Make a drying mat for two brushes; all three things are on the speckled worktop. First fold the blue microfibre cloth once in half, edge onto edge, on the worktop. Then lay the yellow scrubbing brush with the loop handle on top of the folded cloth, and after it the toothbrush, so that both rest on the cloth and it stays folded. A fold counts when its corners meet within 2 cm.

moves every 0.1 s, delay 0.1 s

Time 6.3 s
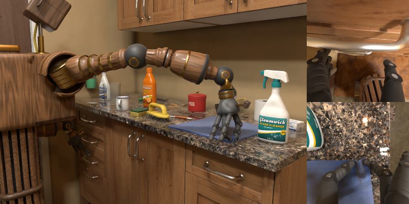C509 R576573494515597481422500437017t500484645i523603629m500518647r477603629e485499516 L380657683537588531564500423126t500576645i523426647m500426647r477426647e294596610

R503505502t500504500
Rt500503501m500496501
Rt500503501m500496501
Rt500503501m500496500
R500505499t500504500m500495500
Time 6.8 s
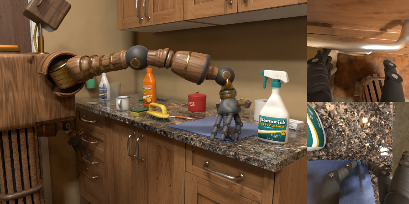C509 R577573495515597481422500437007t500489645i523603629m500513647r477603629e486499517 L380657683537588531564500423126t500576645i523426647m500426647r477426647e294596610

Rt500503500m500495500
Rt500499500m500494500
Rt500505498m500493497
Rt500510496i500497503m500486494r500497503
R500505499t500515494i500493506m500480490r500493506
R500496504i500492506r500492506
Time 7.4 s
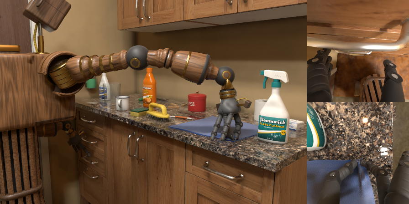C509 R578573495516597481422501437002t500490645i523600631m500511647r477600631e486499517 L380657683537588531564500423126t500576645i523426647m500426647r477426647e294596610

R500486511t500514494i500493506r500493506
R500479522i500494505r500494505
R500478533i500493504r500493504
R499482539
R498486540i500497502r500497502
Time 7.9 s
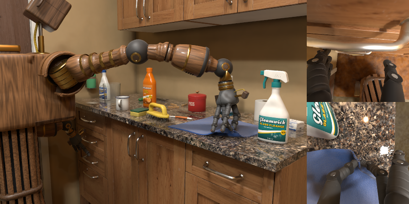C509 R578564508515597481422500437002t500491645i523587641m500511647r477587641e485491521 L380657683537588531564500423126t500576645i523426647m500426647r477426647e294596610

R496489539
R492491539500500500500
R487493539
R482494537
R478493534
